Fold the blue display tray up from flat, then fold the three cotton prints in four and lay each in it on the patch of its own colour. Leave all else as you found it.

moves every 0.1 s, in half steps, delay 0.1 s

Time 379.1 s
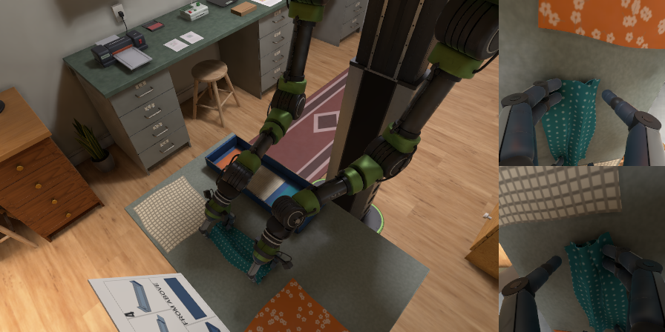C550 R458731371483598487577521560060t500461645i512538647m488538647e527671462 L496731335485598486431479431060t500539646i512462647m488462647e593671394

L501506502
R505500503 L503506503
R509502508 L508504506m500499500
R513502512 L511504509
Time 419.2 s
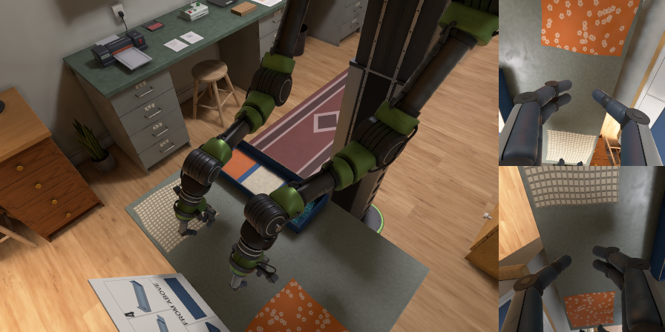C550 R451698357503600502574496567030t500476645i512523646m488523646e511635440 L488698318500600500431500428029t500524646i512478646m488477646e574638378

hold
hold
hold
L502500499
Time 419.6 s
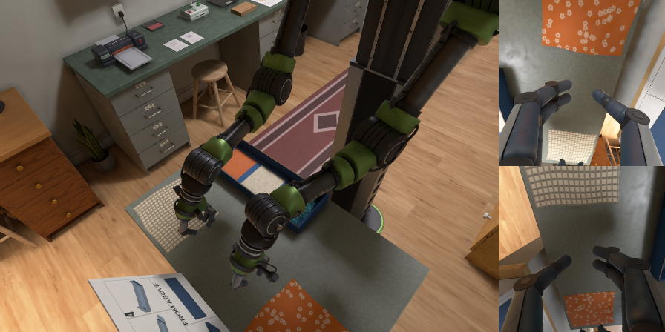C550 R451698357502600502574497567030t500476645i512523646m488523646e511635440 L488698318500600500431500428029t500524646i512478646m488477646e574637378

hold
hold
hold
hold
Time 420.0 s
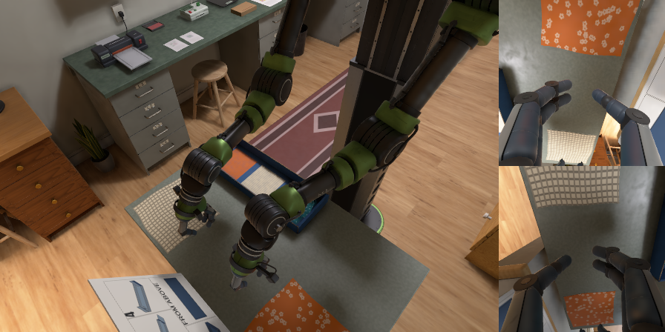C550 R451698357502600502574497567030t500476645i512523646m488523646e511635440 L489698318500600500431500428029t500524646i512478646m488477646e574637378

hold
B500494499
B500483498
B500471496
B501461495
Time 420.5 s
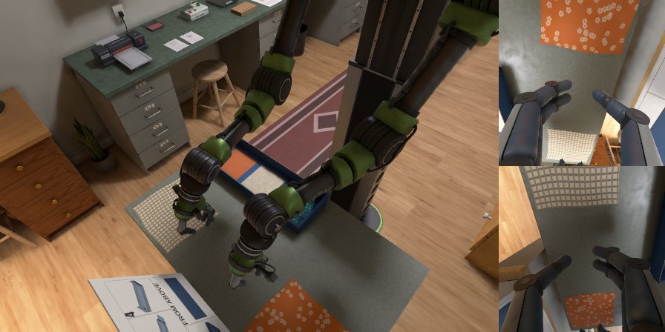C550 R447698361502600503574497567030t500476645i512523646m488523646e506635445 L484698322499600500430500428029t500524646i512478646m488477646e569637383

B501451493
B501444492
B500439492
B500437492
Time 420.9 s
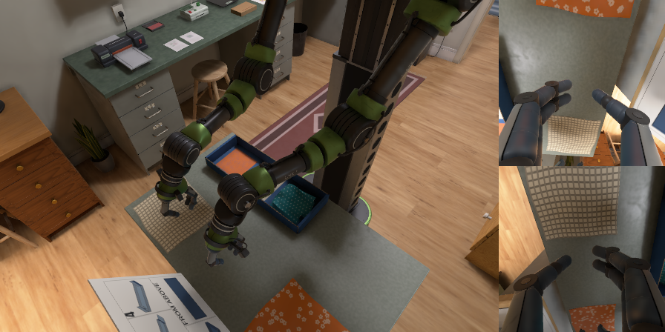C550 R430698379503600502575497566030t500476645i512523646m488523646e490635463 L467698339500600500429500430029t500524646i512478646m488477646e551637400

B500437492
B500436489
B501441493
B501450493
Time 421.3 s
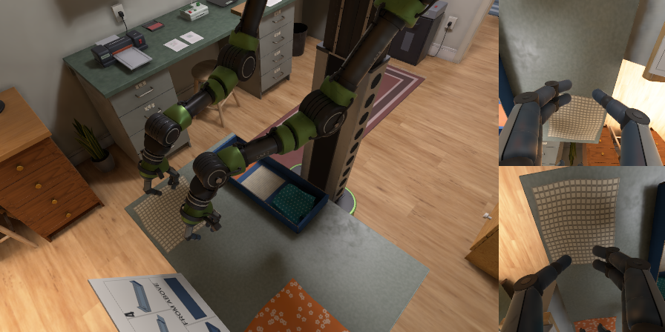C550 R414697398501600504577497564030t500476645i512523646m488523646e471636485 L450698357498600501427500431029t500524646i512478646m488477646e530636420

L481496524497502497500 B501459494
B500471496
B500484498
L520504483
